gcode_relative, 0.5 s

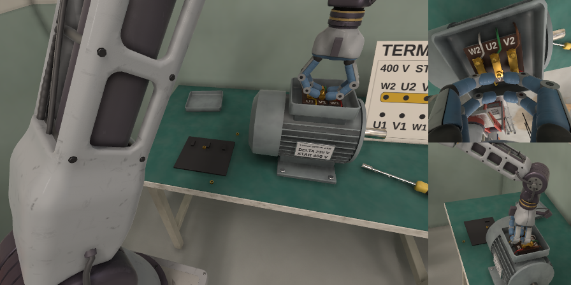R 788 -324 233, -14 3 -99, -22 -97 0, 11, tips 18 -14 131, 18 13 131, -18 14 131, -18 -14 131. Base. Camera 275 -215 535, 70 23 -68, 25 -96 -7

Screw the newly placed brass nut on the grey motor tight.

G91 G1 X1.3 Y4.7 Z-6.8 A3.8 B-2.9 C-14.5 S11.6
